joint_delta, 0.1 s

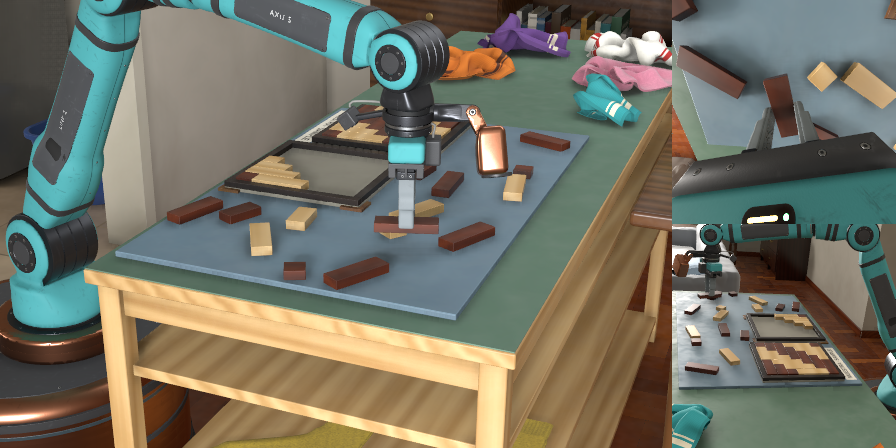R joints 28 22 78 0 79 -32, 788 -380 66, 0 0 -100, -7 100 0, 29. Camera 938 -1744 612, -17 91 -38, 98 18 -1

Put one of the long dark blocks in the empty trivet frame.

R475441579500481415471
